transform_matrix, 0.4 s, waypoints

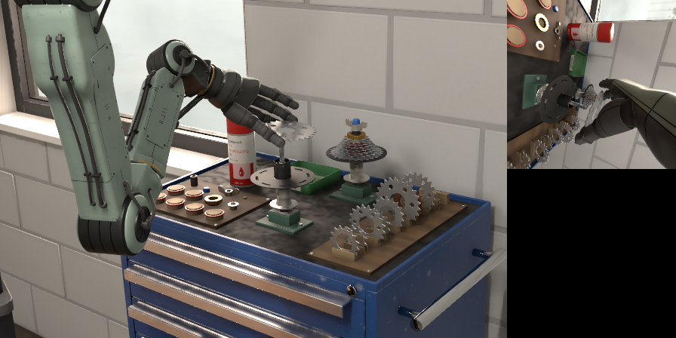R 531 233 197, 59 -57 -57, 62 77 -11, 115, tips 26 24 153, 34 167 122, 5 152 145, -20 160 130. Base. Camera -190 -1109 656, 42 85 -33, 89 -46 -5
matrix: -0.507 0.624 0.594 0.531 0.289 0.773 -0.565 0.233 -0.812 -0.115 -0.572 0.197; gripper: 0.115; thumb: 0.026 0.024 0.153; index: 0.034 0.167 0.122; middle: 0.005 0.152 0.145; ring: -0.020 0.160 0.130
base: 0.000 0.000 0.000

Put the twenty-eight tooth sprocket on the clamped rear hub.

matrix: -0.520 0.580 0.627 0.522 0.212 0.799 -0.563 0.235 -0.827 -0.160 -0.538 0.193; gripper: 0.102; thumb: 0.025 0.034 0.153; index: 0.034 0.167 0.121; middle: 0.005 0.144 0.149; ring: -0.020 0.159 0.130
